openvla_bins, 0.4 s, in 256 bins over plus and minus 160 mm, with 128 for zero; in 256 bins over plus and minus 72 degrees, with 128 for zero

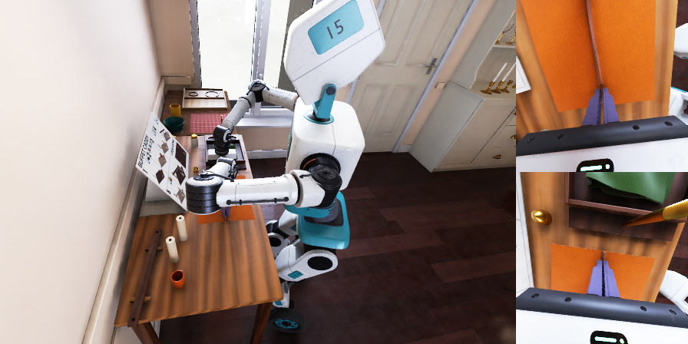R -177 35 1222, -9 76 64, 98 -5 19, 2. L -139 177 1058, -9 76 64, 98 -5 20, 7. Base. Camera 837, 9 -76 -64

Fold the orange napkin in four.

128 126 126 128 128 128 0 129 125 126 128 128 128 3 128 128 128
